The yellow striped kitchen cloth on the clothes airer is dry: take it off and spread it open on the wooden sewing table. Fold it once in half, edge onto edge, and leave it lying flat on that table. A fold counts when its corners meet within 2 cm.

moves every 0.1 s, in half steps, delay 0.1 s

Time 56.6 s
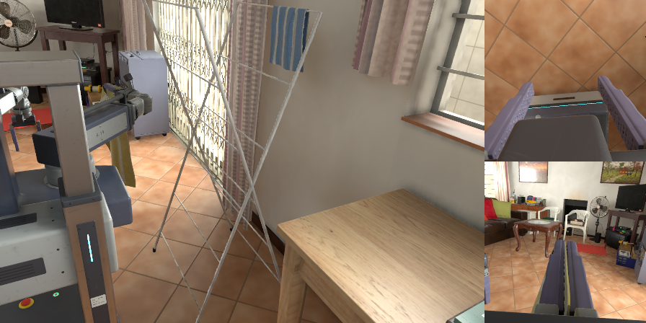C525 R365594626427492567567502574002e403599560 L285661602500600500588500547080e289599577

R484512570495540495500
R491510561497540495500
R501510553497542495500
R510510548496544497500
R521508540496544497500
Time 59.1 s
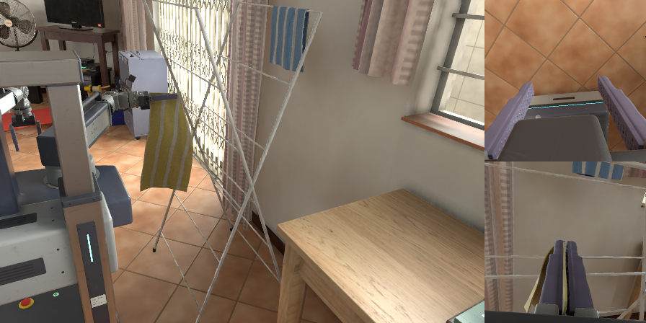C525 R446595598598494519518498402002e386599561 L285661602500600500588500547080e289599577

R568492378503556496500
R564492377500554498500
R564494375500554498500
R562494375500552498500
R560494377500552498500
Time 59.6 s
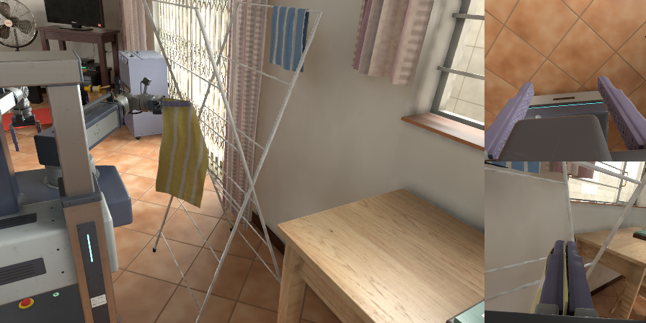C525 R462594568596492473473499404002e400599559 L285661602500600500588500547080e289599577

R558494378500550498500
R558494378500546498500
R556496380500542498500
R556496380500540500500
R553496381498538500500
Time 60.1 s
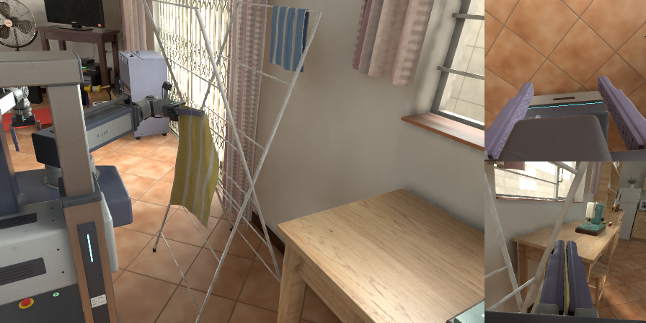C525 R477593538578490439438500421002e419599553 L285661602500600500588500547080e289599577

R554496379498536500500
R552496379498532500500
R552496379500530500500
R549496381500526498500
R547496380498524498500
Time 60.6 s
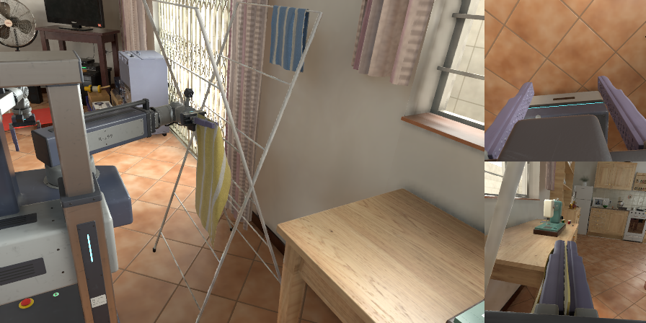C525 R489592509558490419419500442002e438599540 L285661602500600500588500547080e289599577

R545496380498520500500
R543496380498518500500
R542496377500516500500
R540498375500514500500
R538498377500510500500
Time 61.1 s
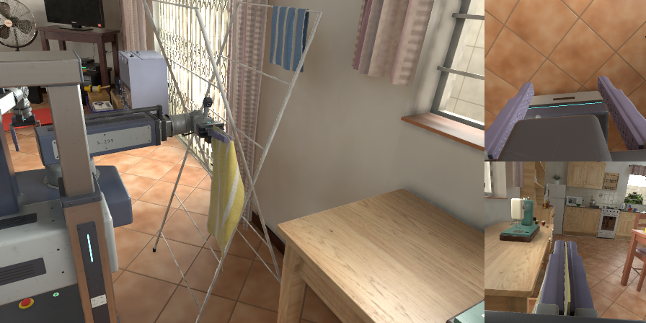C525 R500592480543489410410500457002e452599521 L285661602500600500588500547080e289599577

R534498378500508500500
R526498385500506500500
R520498396500504500500
R514498421
R509498451
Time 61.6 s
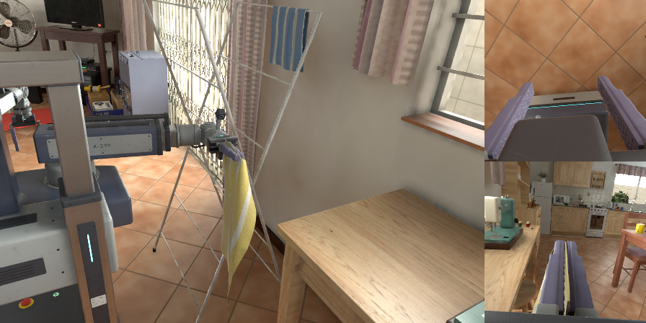C525 R507592452537489408407500463002e459599502 L285661602500600500588500547080e289599577

R504498476 L498500500
hold
hold
hold
hold
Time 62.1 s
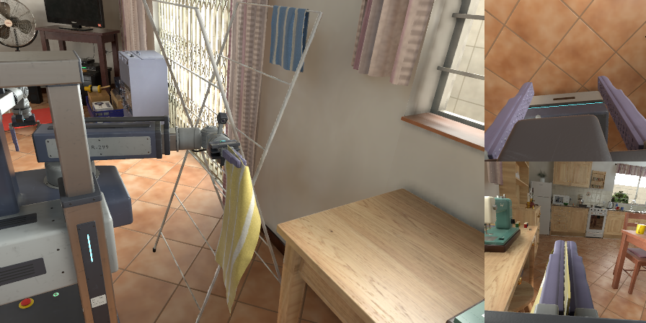C525 R508592448537489408407500462002e460599500 L285661602500600500588500547080e289599577

hold
hold
hold
R498498500500502500500
hold
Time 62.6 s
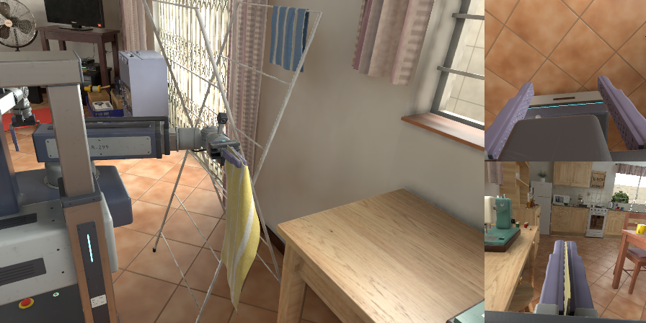C525 R508592448537489408407500462002e460599500 L285661602500600500588500547080e289599577

hold
hold
hold
hold
hold
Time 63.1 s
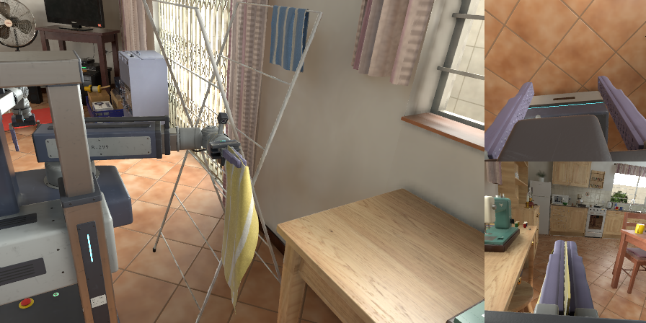C525 R508592448537489408407500463002e460599500 L285661602500600500588500547080e289599577

hold
hold
hold
hold
hold
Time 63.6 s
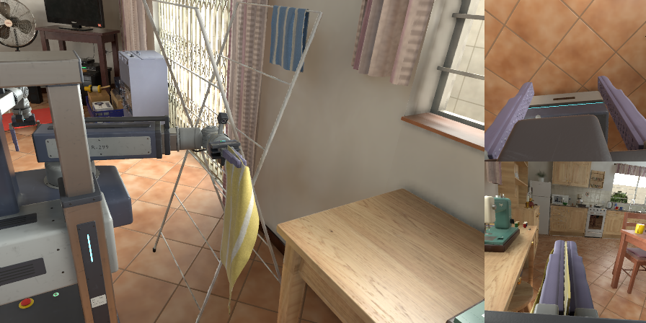C525 R508592448537489408407500463002e460599500 L285661602500600500588500547080e289599577

hold
hold
hold
hold
hold
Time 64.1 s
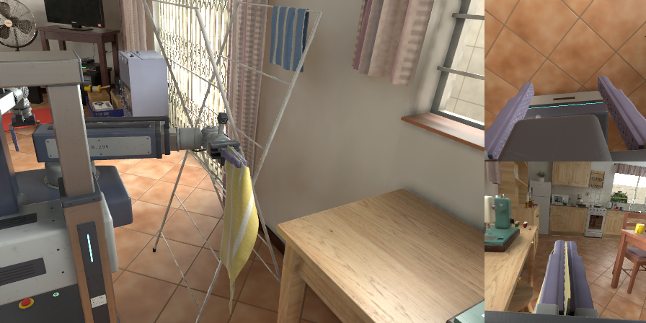C525 R508592448537489408407500463002e460599500 L285661602500600500588500547080e289599577

hold
hold
hold
hold
hold
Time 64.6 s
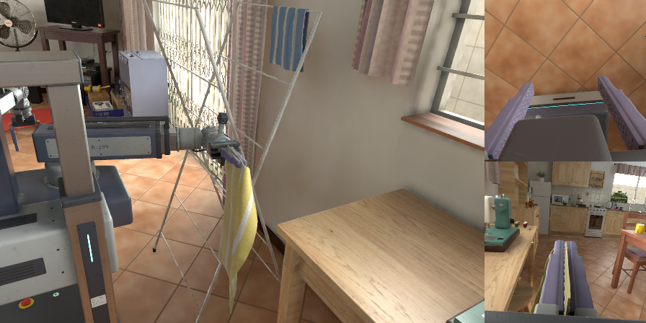C525 R508592448537489408407500463002e460599500 L285661602500600500588500547080e289599577

hold
hold
hold
hold
hold
